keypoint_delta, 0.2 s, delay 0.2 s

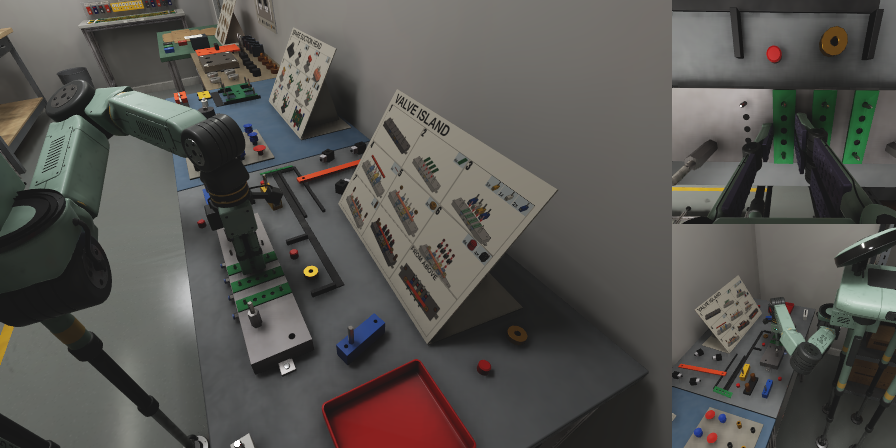R -196 467 468, 0 100 0, 41 0 -91, 25. Base. Camera 517, -4 64 77, 100 6 0

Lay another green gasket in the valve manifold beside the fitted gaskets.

R500501500494500514506500486
